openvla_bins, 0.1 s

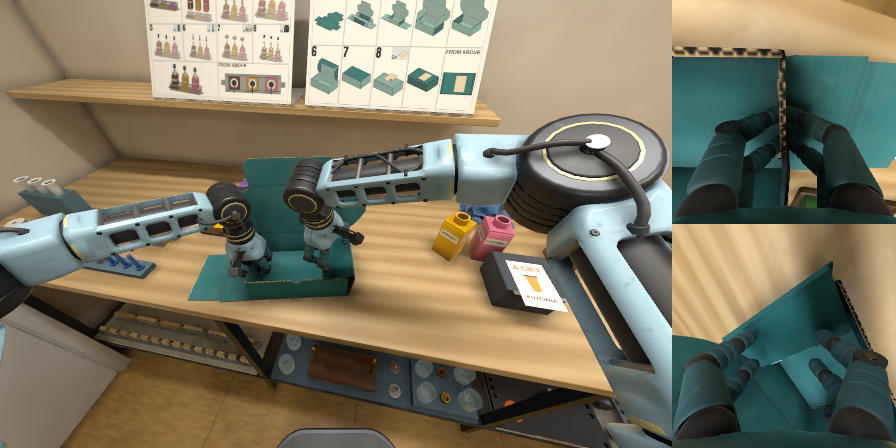R -13 62 539, 14 54 83, -48 77 -42, 61, tips 18 -37 131, 19 41 131, -19 37 131, -19 -37 131. L -204 122 577, 0 73 69, -100 4 -4, 0, tips 19 5 129, 19 -7 129, -19 -3 130, -19 8 130. Base. Head 0 43. Camera 498, 0 -73 -68

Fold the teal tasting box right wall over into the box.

131 128 128 127 142 142 132 128 128 128 128 128 128 128 128 128 128 128 128 128 128 128 128 128 128 0 128 128 128 128 128 128 128 128 128 128 128 128 128 128 128 128 128
